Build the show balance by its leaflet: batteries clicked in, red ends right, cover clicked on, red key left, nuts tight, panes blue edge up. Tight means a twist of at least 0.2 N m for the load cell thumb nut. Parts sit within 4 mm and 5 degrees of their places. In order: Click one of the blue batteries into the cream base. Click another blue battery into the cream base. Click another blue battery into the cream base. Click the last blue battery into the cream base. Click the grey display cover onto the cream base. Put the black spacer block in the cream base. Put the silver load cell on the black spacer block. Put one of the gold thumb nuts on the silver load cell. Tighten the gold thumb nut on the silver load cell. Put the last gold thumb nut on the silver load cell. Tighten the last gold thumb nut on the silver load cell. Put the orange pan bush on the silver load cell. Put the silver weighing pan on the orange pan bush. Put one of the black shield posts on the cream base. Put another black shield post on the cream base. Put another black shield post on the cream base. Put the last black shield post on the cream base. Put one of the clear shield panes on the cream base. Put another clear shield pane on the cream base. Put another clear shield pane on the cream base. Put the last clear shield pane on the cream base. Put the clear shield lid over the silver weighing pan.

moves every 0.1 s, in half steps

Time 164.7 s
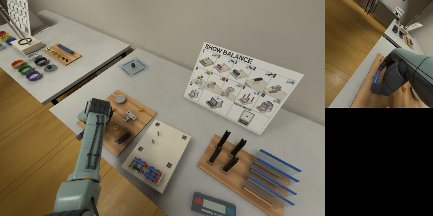C553 R418663344500600501419499559029t519523649i519590650m508552589r486548580e454595244

Rt501500500i500499500
Rt501504499i501496499m500500499r500500499
Rt501507499i501493499m500500496r500500496
hold
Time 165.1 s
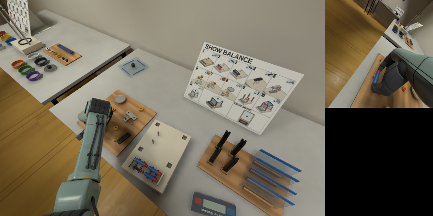C553 R418663344500600501419499559028t520524649i520589650m508553587r486548577e454595244

Rt500508499i500493499m500500496r500500496
Ri500492499m500500496r500500497
Rm500500496r500500497
Rm500500496r500501497
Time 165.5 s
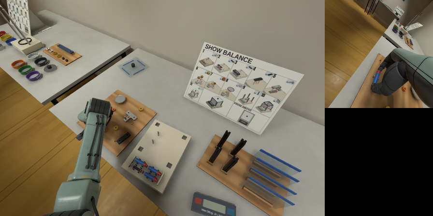C553 R418663344500600501419499559028t519524649i519589650m508553582r486548573e454595244

Ri501493499m500500496r500501497
hold
Rm500500497r500501497
hold
